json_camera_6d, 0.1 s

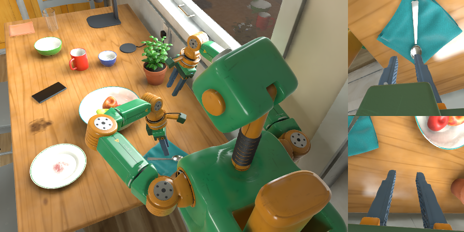R -6 -102 1067, -36 58 73, -46 -79 41, 33. L -28 116 1022, 17 68 71, -3 -72 69, 26. Camera 916, 3 -70 -72
{"right": {"position": [-0.006, -0.102, 1.067], "rotation": [-0.812, 0.190, -0.551, -0.461, -0.789, 0.406], "gripper": 0.033}, "left": {"position": [-0.028, 0.116, 1.022], "rotation": [-0.984, 0.145, 0.102, -0.034, -0.720, 0.693], "gripper": 0.026}}

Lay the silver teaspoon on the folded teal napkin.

{"right": {"position": [-0.006, -0.101, 1.066], "rotation": [-0.813, 0.191, -0.550, -0.460, -0.789, 0.406], "gripper": 0.033}, "left": {"position": [-0.036, 0.111, 0.982], "rotation": [-0.983, 0.145, 0.109, -0.026, -0.706, 0.708], "gripper": 0.026}}
